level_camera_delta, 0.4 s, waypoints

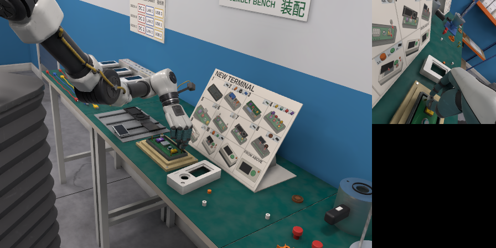R 14 565 1094, -1 100 0, 56 0 -83, 1, tips 15 35 125, 16 58 126, 7 44 68, -10 42 60, -21 40 54. Base. Camera 625, 2 41 91, 100 -5 0

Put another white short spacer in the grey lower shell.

R500508500500500500499t500505499i501494498m500500500r500500500l500500500 B499500500
